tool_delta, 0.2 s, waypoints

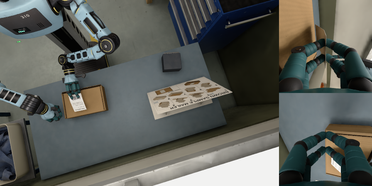R -479 938 -12, 5 97 -24, -20 25 95, 0, tips 18 -4 131, 19 7 131, -19 6 130, -19 -6 131. L -387 956 100, 20 22 -96, 4 -98 -21, 0, tips 18 4 130, 19 -5 130, -19 -6 128, -19 4 130. Base. Camera 1110, 0 99 13, 100 0 0

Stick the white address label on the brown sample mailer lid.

R486505507499500500500t500507497i500490495m500491496r500510496 L502488507501500500500t500488494i500517490m500516490r500481489 B500500500
